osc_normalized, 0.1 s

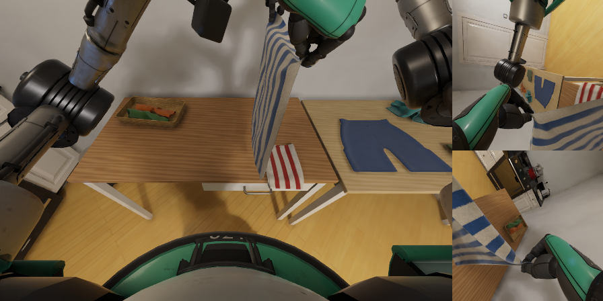R 641 -137 1327, 41 1 -91, -1 100 0, 0, tips 13 40 126, 16 53 126, 6 45 63, -10 43 56, -22 42 51. L 362 -138 1327, 57 -26 -78, 42 91 0, 0, tips 10 -43 124, 18 -49 125, 6 -45 63, -10 -43 56, -22 -42 51. Base. Head 0 52. Camera 82 -1 1437, 60 0 -80, 0 -100 0

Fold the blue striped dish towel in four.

[0.008, 0.005, 0.002, 0.010, 0.031, 0.000, 0.99, 0.000, 0.000, 0.000, 0.000, 0.000, 0.000, 0.000, 0.000, 0.000, 0.000, 0.000, 0.000, 0.000, 0.000, 0.000, -0.001, 0.001, -0.004, -0.018, -0.036, 0.030, 1.00, 0.000, 0.000, 0.000, 0.000, 0.000, 0.000, 0.000, 0.000, 0.000, 0.000, 0.000, 0.000, 0.000, 0.000, 0.000, 0.000, 0.000, 0.000, 0.000, 0.000]
